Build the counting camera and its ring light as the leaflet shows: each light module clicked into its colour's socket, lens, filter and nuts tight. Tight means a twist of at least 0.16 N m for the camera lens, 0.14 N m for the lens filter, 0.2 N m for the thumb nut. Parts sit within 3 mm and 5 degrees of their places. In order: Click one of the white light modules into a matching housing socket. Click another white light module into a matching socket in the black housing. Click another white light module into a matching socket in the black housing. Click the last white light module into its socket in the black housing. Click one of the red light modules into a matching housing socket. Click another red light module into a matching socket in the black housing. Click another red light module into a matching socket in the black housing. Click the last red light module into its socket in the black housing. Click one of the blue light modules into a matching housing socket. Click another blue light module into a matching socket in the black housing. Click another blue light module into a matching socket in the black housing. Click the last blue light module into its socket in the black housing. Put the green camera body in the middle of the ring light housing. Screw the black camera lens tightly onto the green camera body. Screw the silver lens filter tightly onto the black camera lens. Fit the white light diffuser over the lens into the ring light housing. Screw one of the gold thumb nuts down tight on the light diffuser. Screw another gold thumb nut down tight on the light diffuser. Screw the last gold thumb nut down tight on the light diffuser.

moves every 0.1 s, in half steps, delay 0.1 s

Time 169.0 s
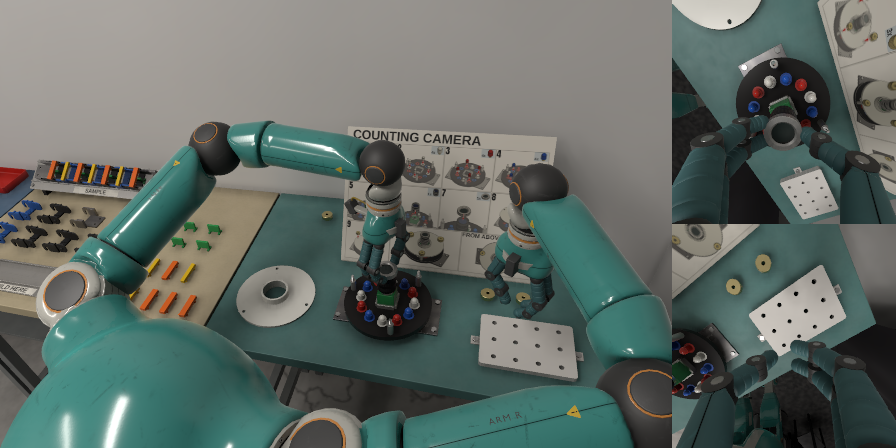C541 R559663383500600500572500430013t500485646i512515646m488515647e564615308 L508666409500600500582500557033t500526645i512476646m488476646e437609432

L498502501500614500500
L498502501500614500500
L500502500501612502500
L500502500501612502500
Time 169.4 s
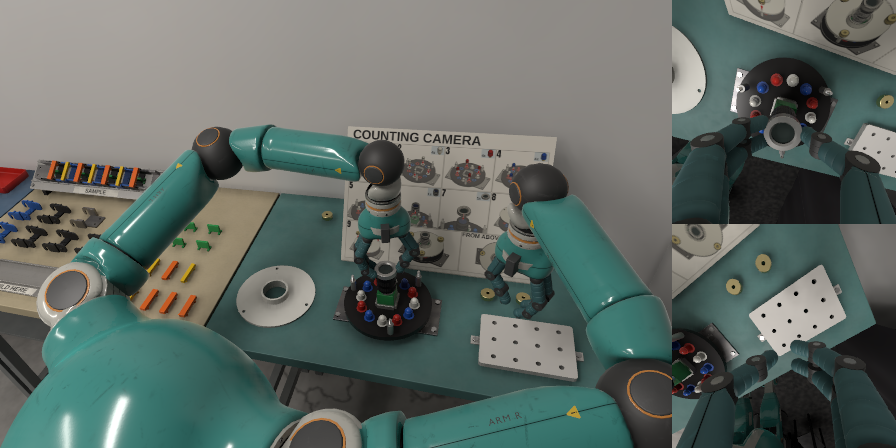C541 R559663383500600500572500430013t500485646i512515646m488515647e564615308 L508666409500600500597500478033t500526645i512476646m488476646e438612433

L498502501500612500500
L498502501500612500500
L498502501501612502500
L501502502501612502500e504510500
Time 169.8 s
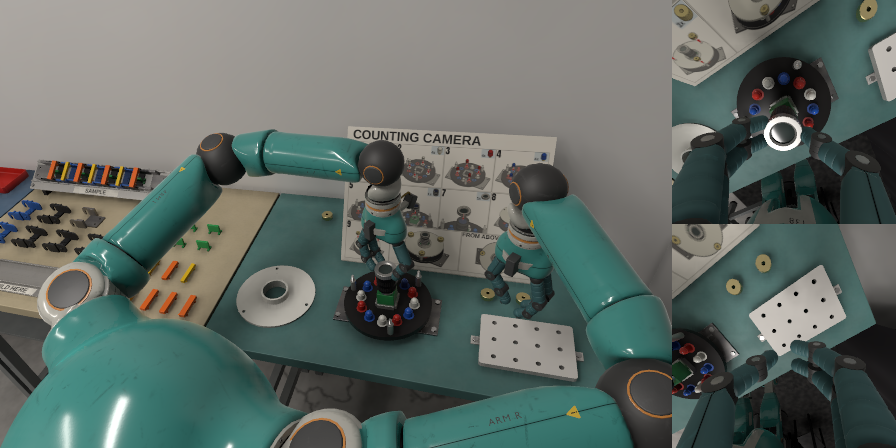C541 R559663383500600500572500430013t500485646i512515646m488515647e564615308 L508666409500600500549500413033t500526645i512476646m488476646e438615434

L499504503500612500500
L498502501500614500500
L498502501501614502500
L501504502501612502500
